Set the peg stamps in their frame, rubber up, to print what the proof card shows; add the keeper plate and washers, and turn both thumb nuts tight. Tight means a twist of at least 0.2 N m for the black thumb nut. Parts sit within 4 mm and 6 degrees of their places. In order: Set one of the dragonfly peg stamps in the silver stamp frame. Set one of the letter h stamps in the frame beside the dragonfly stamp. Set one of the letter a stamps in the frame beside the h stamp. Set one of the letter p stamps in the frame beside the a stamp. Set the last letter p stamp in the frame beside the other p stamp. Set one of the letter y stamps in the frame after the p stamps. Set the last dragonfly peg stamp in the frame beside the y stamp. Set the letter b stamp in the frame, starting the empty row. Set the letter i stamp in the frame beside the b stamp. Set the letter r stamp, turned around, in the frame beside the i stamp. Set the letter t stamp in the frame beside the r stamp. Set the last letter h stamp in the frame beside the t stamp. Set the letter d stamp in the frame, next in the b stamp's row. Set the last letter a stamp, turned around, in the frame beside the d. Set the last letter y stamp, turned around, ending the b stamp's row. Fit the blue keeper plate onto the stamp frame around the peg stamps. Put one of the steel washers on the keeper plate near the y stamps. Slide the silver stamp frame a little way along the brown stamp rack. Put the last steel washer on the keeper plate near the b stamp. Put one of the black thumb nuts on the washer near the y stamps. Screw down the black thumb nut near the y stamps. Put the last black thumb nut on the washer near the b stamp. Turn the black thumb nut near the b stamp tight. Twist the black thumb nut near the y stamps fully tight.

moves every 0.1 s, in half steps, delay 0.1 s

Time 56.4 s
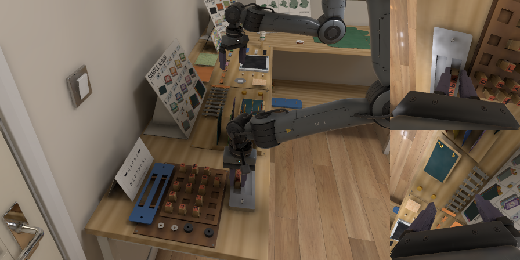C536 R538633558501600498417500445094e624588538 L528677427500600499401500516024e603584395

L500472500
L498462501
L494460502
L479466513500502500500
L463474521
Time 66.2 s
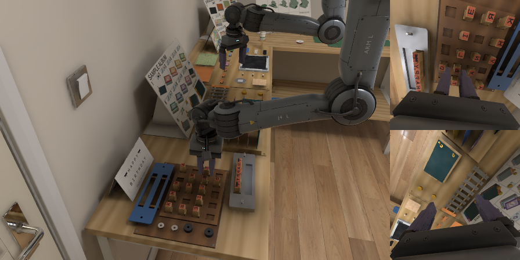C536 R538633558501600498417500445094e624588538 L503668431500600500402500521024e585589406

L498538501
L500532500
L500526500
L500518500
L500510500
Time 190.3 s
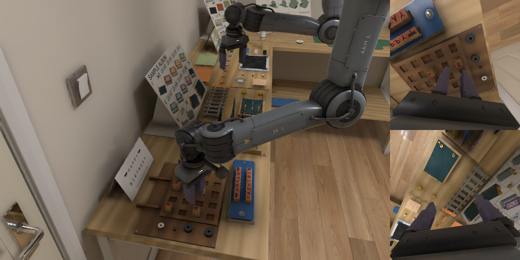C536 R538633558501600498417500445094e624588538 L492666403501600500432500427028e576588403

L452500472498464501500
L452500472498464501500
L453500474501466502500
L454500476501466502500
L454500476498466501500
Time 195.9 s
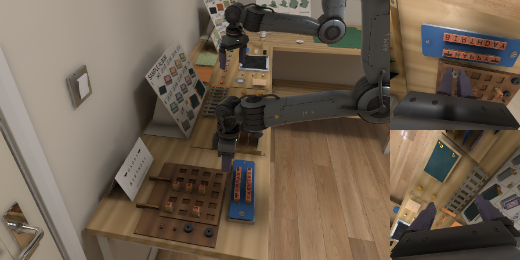C536 R538633558501600498417500445094e624588538 L521669437500600499480499402017e600586404

L547498542
L543500537
L539500534
L534502532
L527510524
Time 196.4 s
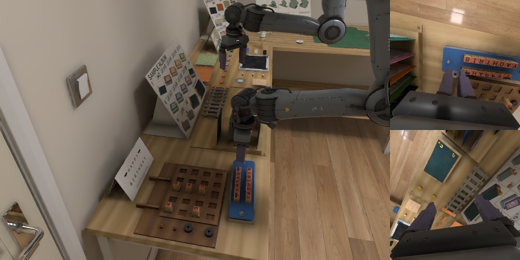C536 R538633558501600498417500445094e624588538 L533668448500600499480500402017e604584398

L520518518
L511522511
L503522503
L500520500
L500514500
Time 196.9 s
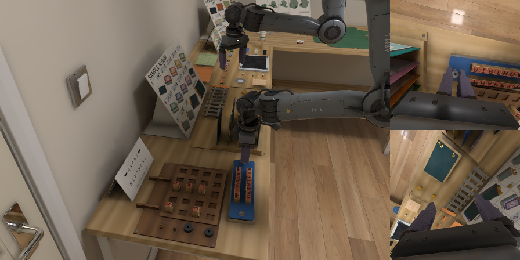C536 R538633558501600498417500445094e624588538 L537673451501600499480500402017e602585397

L500508500
L500502500
hold
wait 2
L498502501
hold
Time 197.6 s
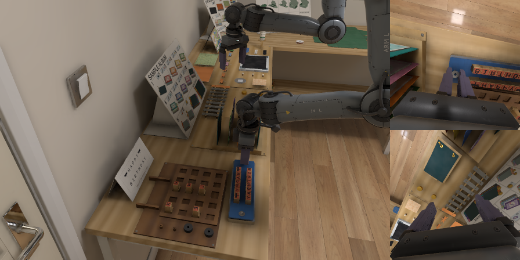C536 R538633558501600498417500445094e624588538 L537675451501600500480500402017e602585397

L498502501
L500502500
L500504500
L500504500
L498504501
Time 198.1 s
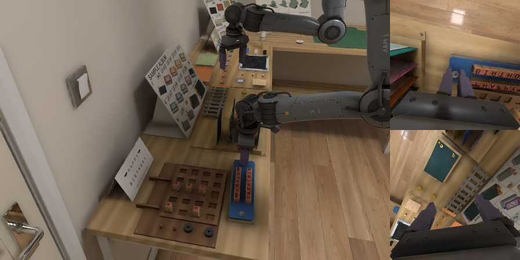C536 R538633558501600498417500445094e624588538 L536676451501600499480500402017e601585398

L498504501
L500504500
L500504500
L500504500
L500504500
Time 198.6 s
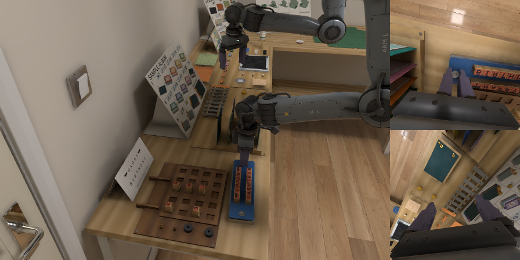C536 R538633558501600498417500445094e624588538 L536677451501600499480500402017e601585398

hold
hold
hold
L500500500500500500516
hold
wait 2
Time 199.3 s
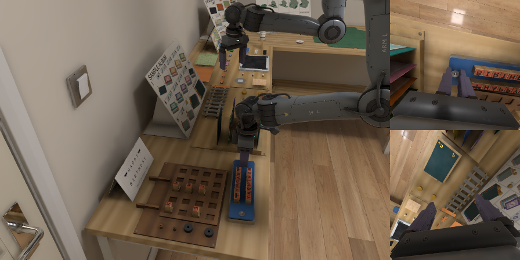C536 R538633558501600498417500445094e624588538 L536677451501600500480500402019e601585398

hold
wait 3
L500486500
L500470500
L499462496
L497462493
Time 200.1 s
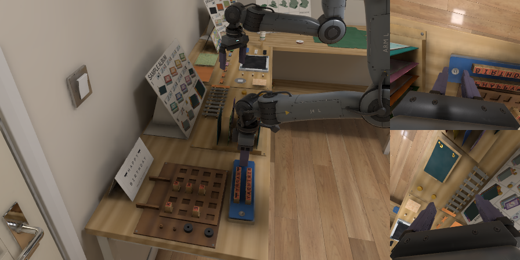C536 R538633558501600498417500445094e624588538 L536674451500600500480500402033e602585397

L489470478
L481482463500500500503
L478492451500494500500
L475498448500486500500
L476500451500478500500
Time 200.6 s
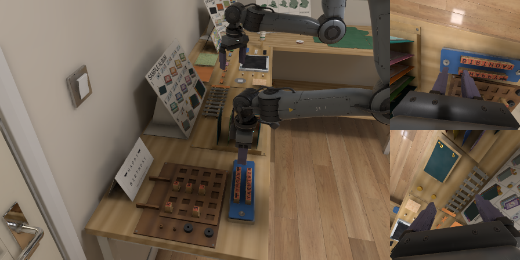C536 R538633558501600498417500445094e624588538 L532667444500600500481500402033e607584398

L479500459500470500500
L478500461500466500500
L477502460498464501500
L477502460498464501500
L479500459500466500500
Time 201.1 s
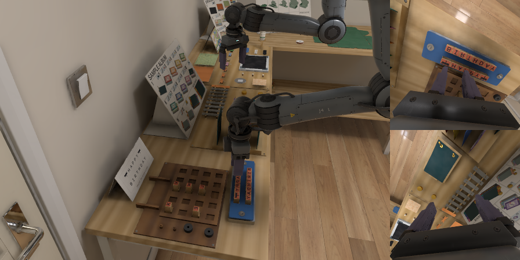C536 R538633558501600498417500445094e624588538 L526667431501600500510500400036e609584406

L480498461500466500500
L480500461500466500500
L479500459500466500500
L478500457498466501500
L480500456498466501500
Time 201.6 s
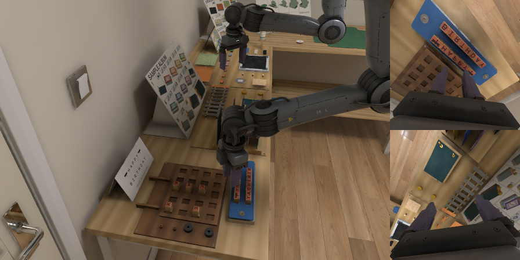C536 R538633558501600498417500445094e624588538 L520667420501600501542500409036e608585414

L481500458500466500500
L480500461500466500500
L478498461500466500500
L477498460499466498500
L478500461499466498500
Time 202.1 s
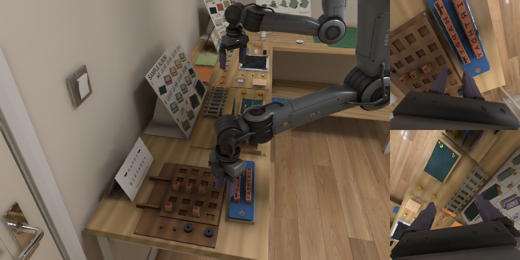C536 R538633558501600498417500445094e624588538 L515667409500600501567500426036e602587419

L480500461498466501500
L482500460498464501500
L480498461500466500500
L478498461500466500500
L478500461500466500500
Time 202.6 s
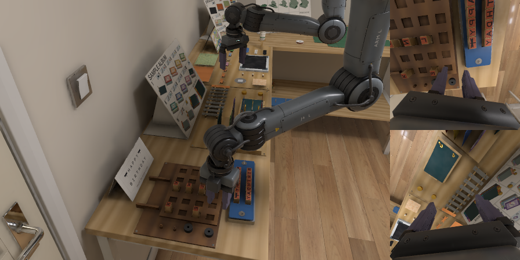C536 R538633558501600498417500445094e624588538 L509667397501600501589500455036e594588421

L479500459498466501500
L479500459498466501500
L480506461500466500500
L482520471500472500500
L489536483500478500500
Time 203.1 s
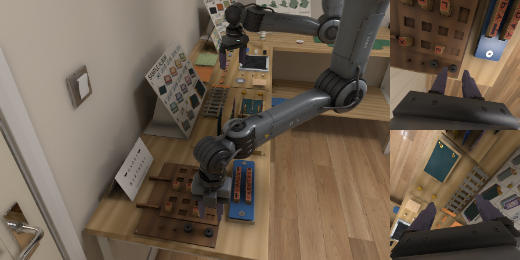C536 R538633558501600498417500445094e624588538 L503668385500600501599500487036e584589420

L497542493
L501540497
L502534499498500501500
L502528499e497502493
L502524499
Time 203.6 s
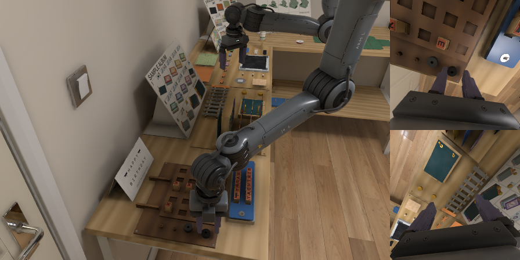C536 R538633558501600498417500445094e624588538 L502678383500600501600500497036e578589420

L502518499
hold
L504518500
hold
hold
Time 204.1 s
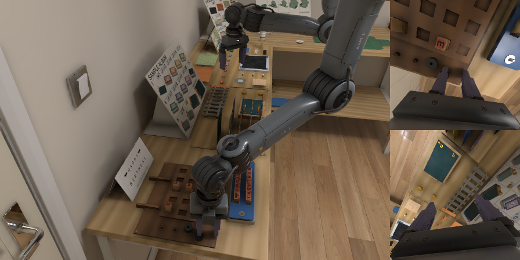C536 R538633558501600498417500445094e624588538 L502680383499600501600501496035e578589420

L503510501
L503502501
L501494502
L500486500
L500482500
L500486500
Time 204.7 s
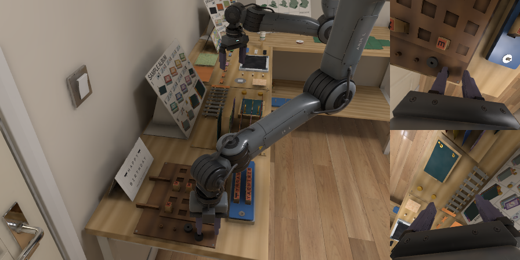C536 R538633558501600498417500445094e624588538 L502678383500600501600500497036e578589420

L501492502
L500494500
hold
hold
hold
L496500500500484500500
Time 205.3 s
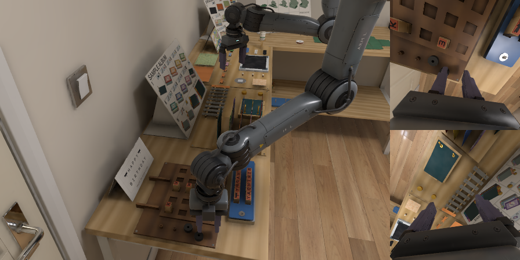C536 R538633558501600498417500445094e624588538 L502676383500600501600500497036e579589420

L488500498500468500500
L486500497500464500500
L488502496500464500500
L490502497500464500500
L488502498500464500500
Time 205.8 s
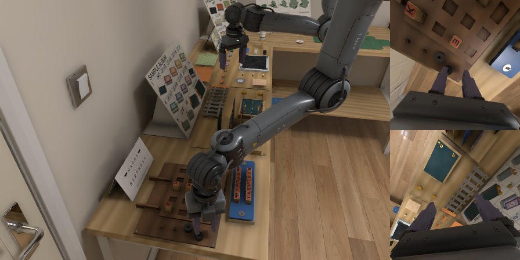C536 R538633558501600498417500445094e624588538 L500676382500600501598500519036e575589421

L488502496500464500500
L490502496500464500500
L490502496500464500500
L490502497499468498500
L494500500499480498500
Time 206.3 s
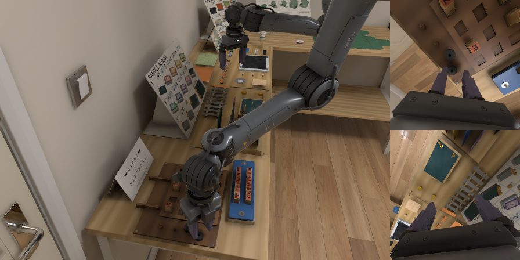C536 R538633558501600498417500445094e624588538 L497677381500600501584500555036e568588423

hold
L500500500
hold
hold
hold
L499500496
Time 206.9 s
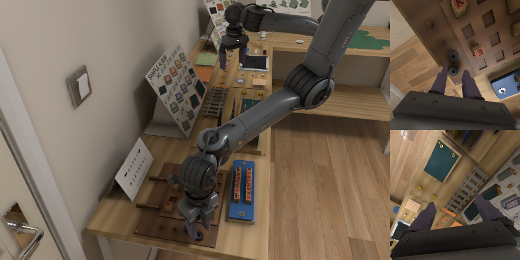C536 R538633558501600498417500445094e624588538 L496677381500600501579499562036e567588423

L497500493
L497502493
L499506496
L500510500
L500512500
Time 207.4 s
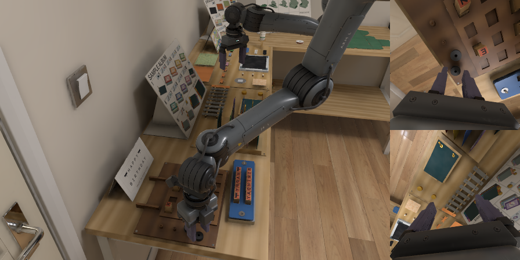C536 R538633558501600498417500445094e624588538 L495677380500600501579499562036e565588422

L500512500
L500512500
L500510500
L500508500
L500508500
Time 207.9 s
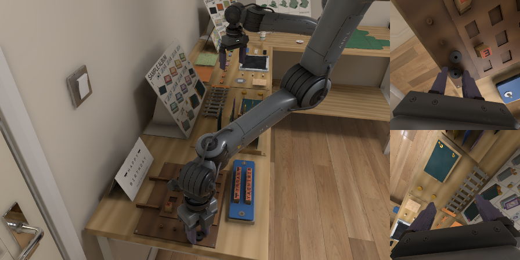C536 R538633558501600498417500445094e624588538 L495681380500600501579499562036e564587422

L500506500
hold
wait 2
L501500502500500500464
hold
hold
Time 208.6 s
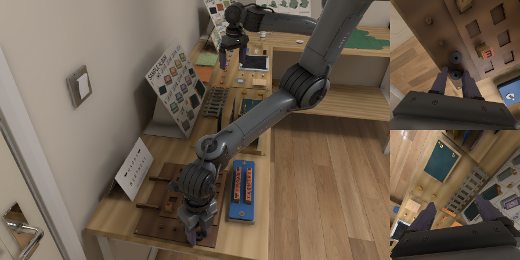C536 R538633558501600498417500445094e624588538 L495682380500600501579499562036e563587422

hold
hold
hold
hold
hold
L499500498e512502491
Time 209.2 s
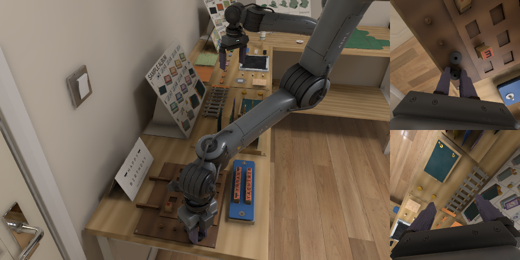C536 R538633558501600498417500445094e624588538 L496682380500600501579499562024e563587422

Le524506480
Le530506473
L500500500501500502500e527504472
Le525502471
Le520502468
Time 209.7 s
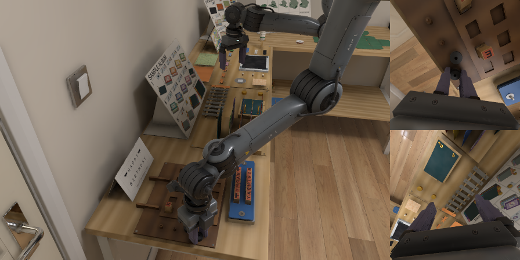C536 R538633558501600498417500445094e624588538 L495682380500600500579500562024e569588417

Le517502467
Le512500465
L500498500e510498470
L500492500e507500484
L500484500
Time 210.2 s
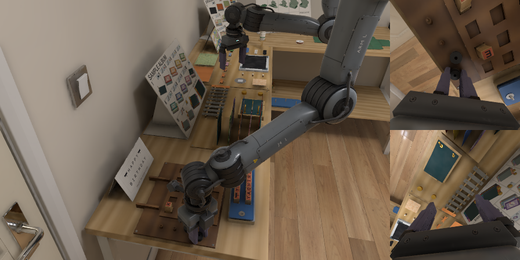C536 R538633558501600498417500445094e624588538 L495681380500600500579500562024e573589408

L500478500
L500474500
L500472500500498500500
L501470502500496500500
L506470504499490498500
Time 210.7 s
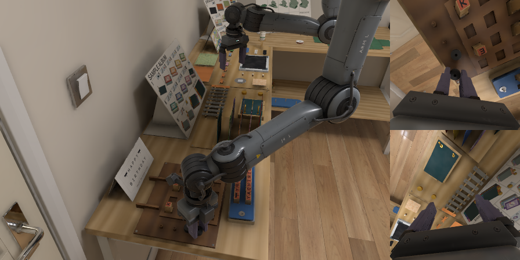C536 R538633558501600498417500445094e624588538 L495675380499600501578500562024e576589409

L516472507499486498500
L529480512500484500500
L540490519500482500500
L546498523500480500500
L548500524500478500500
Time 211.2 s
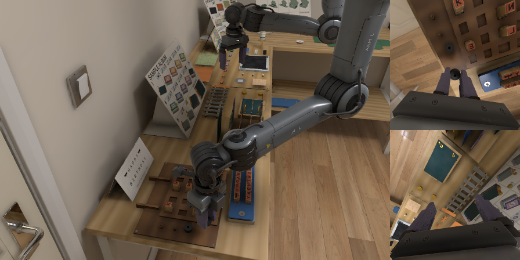C536 R538633558501600498417500445094e624588538 L503669384499600501568500573024e583589414

L548502524500478500500
L546502524500480500500
L544500523500480500500e545492514
L540498520500482500500
L537500517500484500500
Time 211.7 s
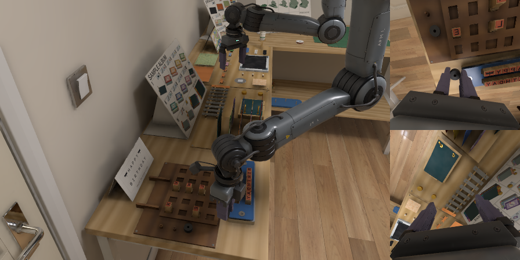C536 R538633558501600498417500445094e624588538 L516669390499600500552500586024e596588420

L533502519502488499500
L533502517
L527500513500498500500
L524504512
L517508510
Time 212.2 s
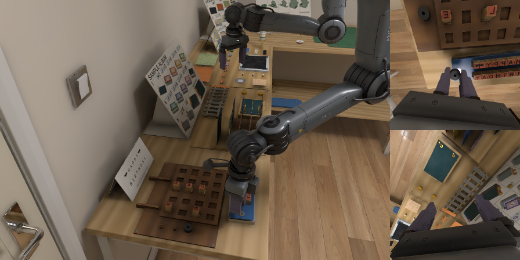C536 R538633558501600498417500445094e624588538 L525669395499600501545500589024e605586424

L511512506
L506514504
L503512501
L500510500
hold
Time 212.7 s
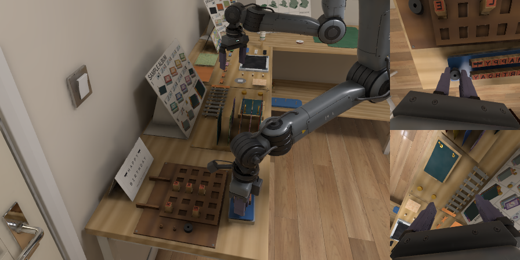C536 R538633558501600498417500445094e624588538 L527672396499600501545499589024e607585425

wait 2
L501502502
L503504501
L503506501
L502506499
L500504500
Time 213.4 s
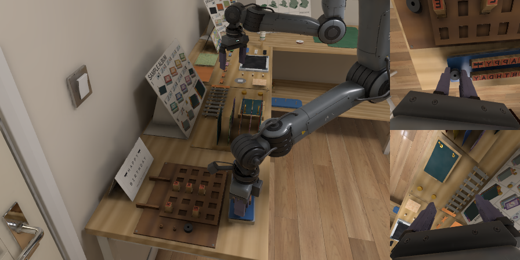C536 R538633558501600498417500445094e624588538 L527674396499600501545499589024e607585425

L500502500
L500502500
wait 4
L500502500
hold
L500504500
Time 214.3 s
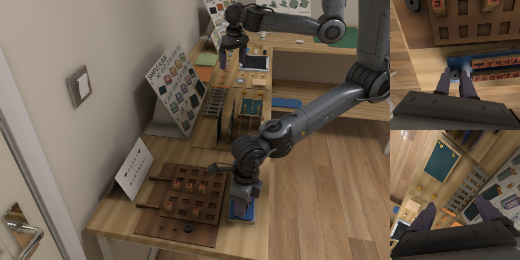C536 R538633558501600498417500445094e624588538 L527674396499600501545499589024e606585425

hold
L500506500
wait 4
L500506500498510501500
L500506500498524501500
L499504498500538500500e506502476
L498500501502548499500e504500473
